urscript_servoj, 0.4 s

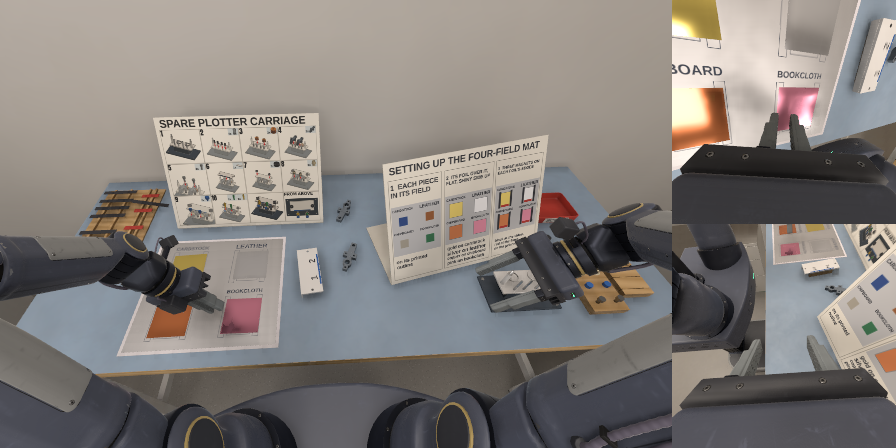R joints 14 7 -30 110 22 85 39, 294 -306 170, -1 73 -68, 100 0 -1, 65. L joints 17 17 -7 121 10 44 -31, 342 251 49, 0 -43 -90, 1 -90 43, 16. Torso joints 515. Base. Head -3 50. Camera 49 -4 664, 64 -3 -77, -5 -100 0
servoj([0.2480, 0.1146, -0.5251, 1.9184, 0.3837, 1.4827, 0.6885]) # right
rq_move(105) # right
servoj([0.2971, 0.2927, -0.1262, 2.1183, 0.1769, 0.7752, -0.5402]) # left
rq_move(219) # left
set_torso([0.515])
set_base([0.000, 0.000, 0.0000])
set_head([-0.0536, 0.8713])

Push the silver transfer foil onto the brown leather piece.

servoj([0.2660, 0.4650, -0.0268, 1.9050, 0.3370, 0.8650, -0.5158]) # left
set_base([0.000, 0.000, 0.0003])
